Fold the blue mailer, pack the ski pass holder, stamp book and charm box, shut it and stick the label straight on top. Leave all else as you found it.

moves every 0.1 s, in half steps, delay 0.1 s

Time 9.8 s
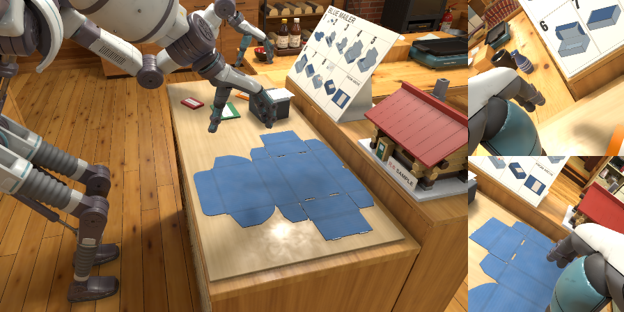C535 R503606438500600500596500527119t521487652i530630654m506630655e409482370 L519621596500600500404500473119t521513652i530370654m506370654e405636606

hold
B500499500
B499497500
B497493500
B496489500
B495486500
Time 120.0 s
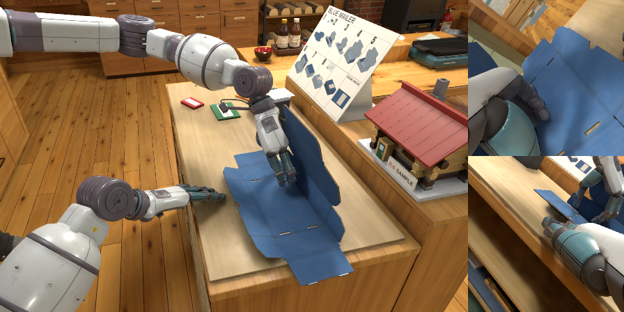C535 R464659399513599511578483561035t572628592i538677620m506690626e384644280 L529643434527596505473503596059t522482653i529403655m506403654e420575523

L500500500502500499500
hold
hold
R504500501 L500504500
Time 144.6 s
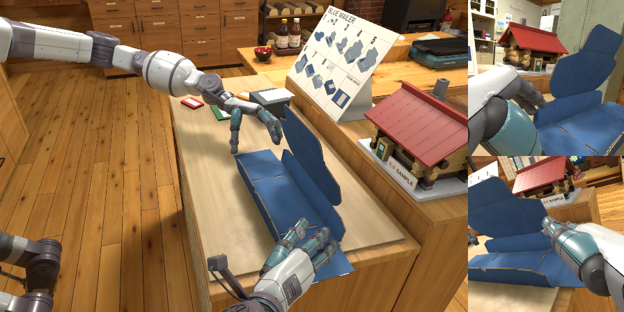C535 R517635356476560576593492535035t572628592i538677620m506689626e400627270 L514638463516564425406533509110t521508653i530377655m506377654e379595552

R557510510513504509500 L501506502478482517500
R556510512513504509500 L500506500478482517500
R558510514513504509500 L500506500478482517500
R560510513513504509500 L502506501478482517500
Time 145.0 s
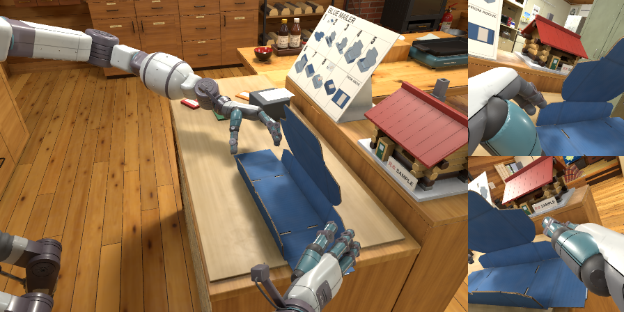C535 R529637358473550582594495533035t572628592i538677620m506689626e410631279 L514638463519553417403521491110t521508653i530377655m506377654e377594553

R560510513511504509500 L502508501478482517500
R558512514511504507500 L501508502478482517500
R545510511508504506500 L500504500483486513500
R530510508506504505500 L500502500488490508500
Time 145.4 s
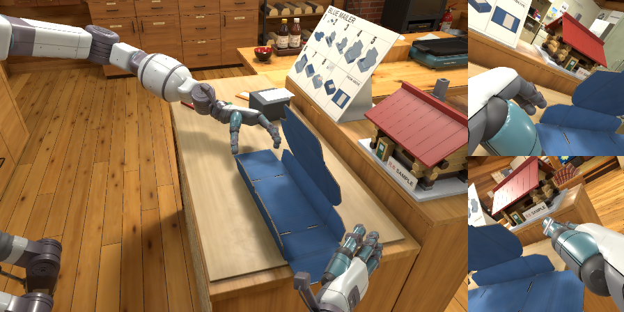C535 R541638361472541587595499531035t572628592i538677620m506689626e420631290 L515639463525541412403506476110t521508653i530377655m506377654e378591554

R516504504
L500500500499498502500
hold
R499500498500500500500
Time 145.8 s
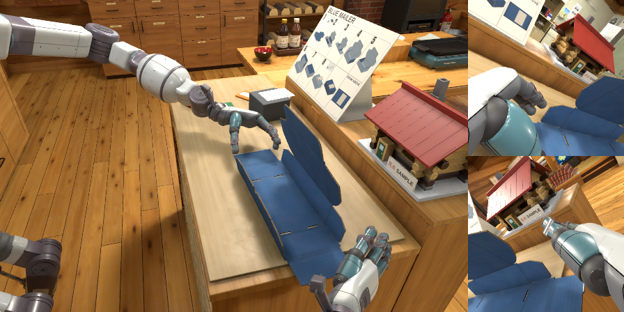C535 R545639363473538588596500530035t572628592i538677620m506689626e423631294 L515639463527537411404500471110t521508653i530377655m506377654e378590554

hold
hold
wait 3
R498500499
hold
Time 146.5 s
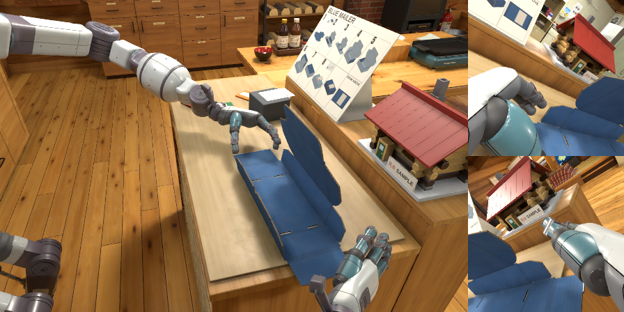C535 R545639362472538589596500530035t572628592i538677620m506689626e423631293 L515639463527538411404500471110t521508653i530377655m506377654e378589554

hold
hold
Lt500501500i500498499m500499500
Lt500510497i500488494m500493497
Lt498521491i499479489m500486493
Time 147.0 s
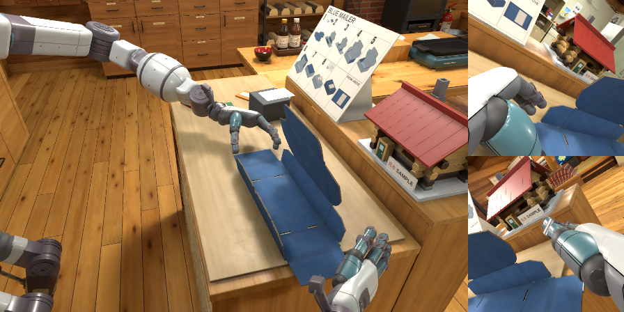C535 R545639362473538589596500530035t572628592i538677620m506689626e423631293 L515639463527538411404500471112t521509653i530376654m506377654e378589554

Lt500530483i499472482m500476486
Lt501527481i500476482m500475484
Lt500516486i500484487m500477484
Lt500507492i500491493m500487491
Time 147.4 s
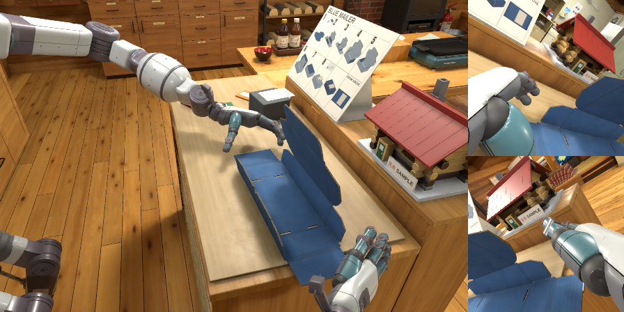C535 R545639362473538589596500530035t572628592i538677620m506689626e423631293 L515639463527538411404500471119t521537639i529349638m505354642e378589554

Lt500503496i500496497m500493495
hold
hold
Rt505498501i500499501
Rt529474511i498496503m500497502
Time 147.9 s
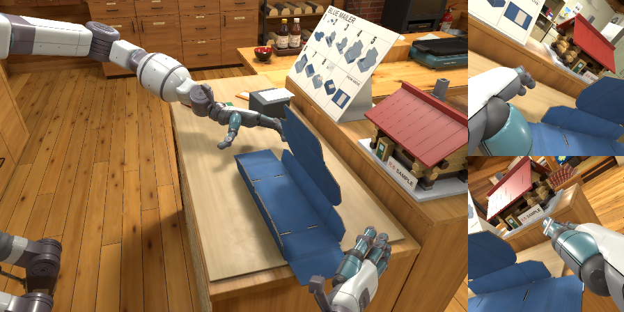C535 R545639362473538589596500530035t572628592i538677620m506689626e423631293 L515639463527538411404500471119t522545630i530340631m505340632e378589554

Rt536434532i495492506m500487506
Rt511395546i493486508m500477506
Rt458374539i495490505m499478502
Rt416391513i497491504m499489498
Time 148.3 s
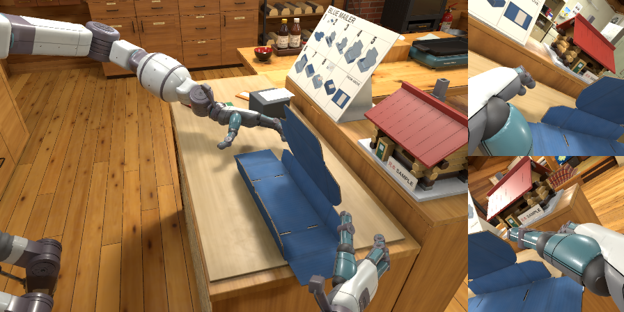C535 R545639362473538588596500530081t607570622i533668626m506675633e423631293 L515639463527538411404500471119t522545630i530340631m505340632e378589554

Rt430430492m500495498
Rt464469488m500497499
Rt487487490m500497500
Rt495495494
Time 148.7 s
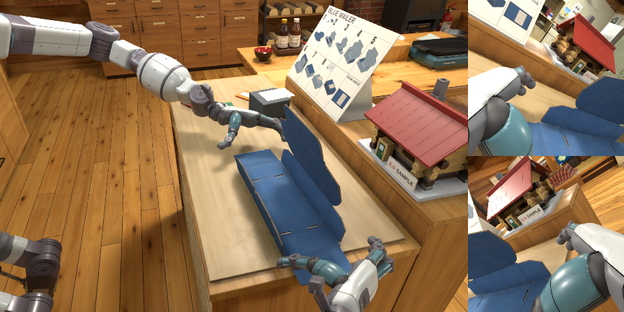C535 R545639362473538589596500530119t527461636i530660630m506662631e423632293 L515639463527538411404500471119t522545630i530340631m505340632e378589554

hold
R499500504t499505503i500497504m500496504 L501500496t500496503i500504504m500504504
R497502511i500495505m500495505 L504502486t500494504i500506505m500505505
R496506520i500495505m500495505 L508504477i500506505m500505505
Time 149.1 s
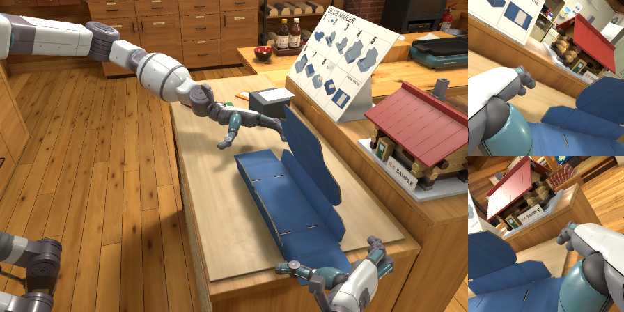C535 R545639362473538589596500530119t522457631i530659631m506660632e423632293 L515639462527538411404500471119t522544630i530341631m505341632e379589554

R493508527i500498501m500499500 L509508468t500500499i500501500m500501500
R491508532t499505504i500496502m500498500 L511510466t500497502i500503502m500502501
R489510533t499498499i500500501m500499500 L510510464t500500501i500500501m500501501
R489510533t500502501i500497502m500498502 L509510466t500499501i500500501m500501500
